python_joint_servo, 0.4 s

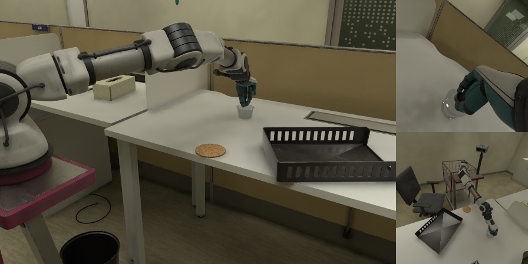R joints 32 79 53 51 117 -24 -171, 1155 -246 66, 17 1 -99, 98 9 17, 20, tips 15 28 124, 24 63 125, 6 64 125, -10 42 56. Camera -111 -856 504, 77 51 -38, 55 -84 -1
arm.servo_j([0.555, 1.372, 0.917, 0.882, 2.045, -0.413, -2.984])
arm.gripper.move(0.020)
arm.move_thumb(0.015, 0.028, 0.124)
arm.move_index(0.024, 0.063, 0.125)
arm.move_middle(0.006, 0.064, 0.125)
arm.move_ring(-0.010, 0.042, 0.056)

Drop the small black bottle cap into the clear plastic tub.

arm.gripper.move(0.030)
arm.move_thumb(0.015, 0.022, 0.124)
arm.move_index(0.024, 0.069, 0.126)
arm.move_middle(0.006, 0.069, 0.125)
arm.move_ring(-0.010, 0.041, 0.056)
